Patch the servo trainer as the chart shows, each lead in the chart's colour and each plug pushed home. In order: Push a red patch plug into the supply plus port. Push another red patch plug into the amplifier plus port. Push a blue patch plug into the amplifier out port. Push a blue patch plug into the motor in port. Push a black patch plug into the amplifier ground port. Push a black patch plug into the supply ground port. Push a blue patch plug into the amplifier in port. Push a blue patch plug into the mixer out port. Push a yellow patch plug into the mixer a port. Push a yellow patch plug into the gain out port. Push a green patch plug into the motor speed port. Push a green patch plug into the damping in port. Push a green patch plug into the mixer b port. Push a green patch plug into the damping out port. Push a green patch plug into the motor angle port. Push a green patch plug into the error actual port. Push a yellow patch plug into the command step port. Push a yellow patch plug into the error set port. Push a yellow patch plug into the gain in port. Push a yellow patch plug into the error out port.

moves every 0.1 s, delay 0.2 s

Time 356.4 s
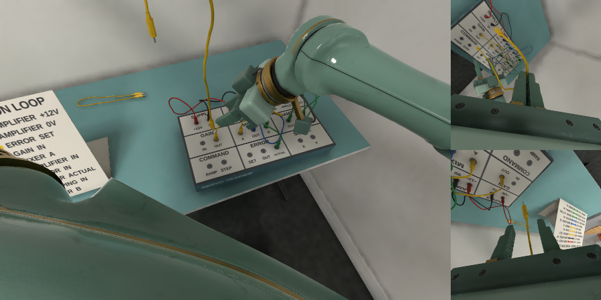C560 R497584319446581523463502407040e593555273 L482515330529581552540441570003e395478278 E526560

hold
hold
hold
hold
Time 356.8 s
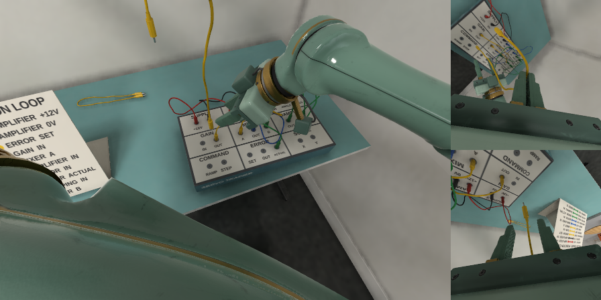C560 R497584319446581523463502407040e593555273 L482515330529581552540441570003e395478278 E526560

hold
hold
hold
hold
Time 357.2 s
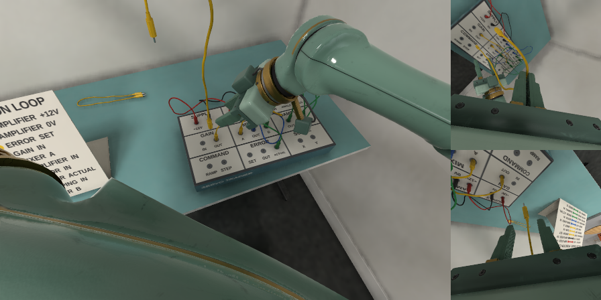C560 R497584319446581523463502407040e593555273 L482515330529581552540441570003e395478278 E526560

hold
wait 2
R495512502499500499500
R489524505499500498500
R485529506499500497500
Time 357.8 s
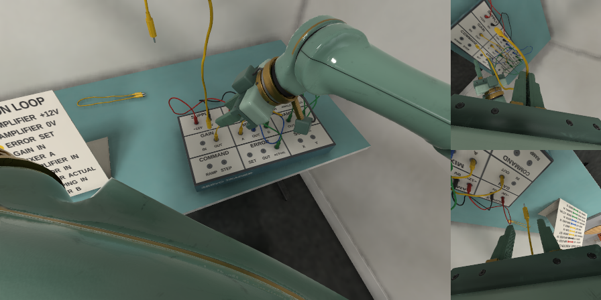C560 R497584320446581523463502407040e592555273 L482515330529581552540441570003e395478278 E526560

R484525507
R485516506
R487508503500500499500
R492502501
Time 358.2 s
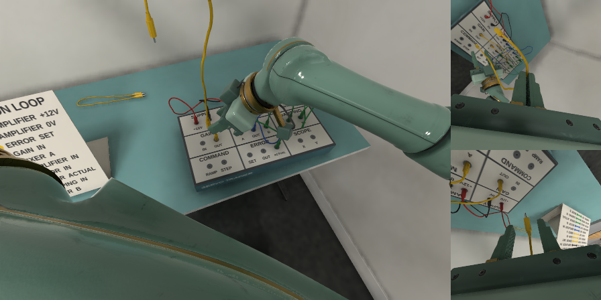C560 R491595322449583521463501407040e585560275 L482515330528581552540441570003e395478278 E526560

hold
hold
hold
R500500500500500500460
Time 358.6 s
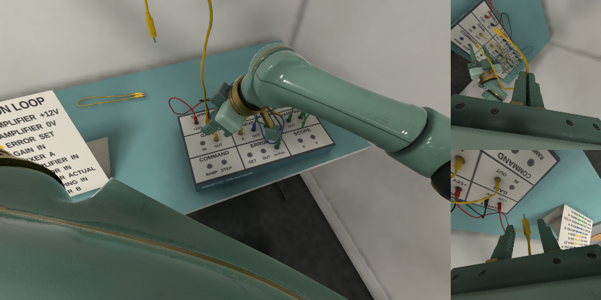C560 R488597323449584521463501407040e583560276 L482515330529581552540441570003e395478278 E526560

R500500500
hold
hold
hold
